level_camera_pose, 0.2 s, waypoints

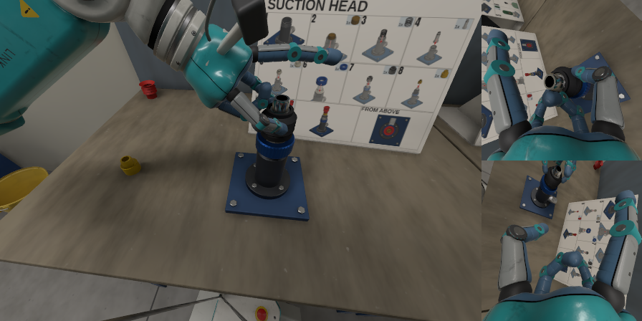R 263 18 181, -61 71 36, 51 0 86, 56, tips 0 -35 123, 87 0 115, 0 34 123, 17 0 79. L 49 136 208, 77 64 1, 1 0 -100, 44, tips 0 28 123, 88 0 115, 0 -29 125, 17 0 79. Base. Head 16 48. Camera 302, 0 74 67, 100 0 0
R566505295439571536551500586056t500500500i500500500m500500500r500500500 L512534302577564501501500400044t500500500i500500500m500500500r500500500 B500500500 E500500

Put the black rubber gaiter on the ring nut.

Rt500500499m500499500r500500501 L512534302577564501501500400028t500494498i499500500m500506498
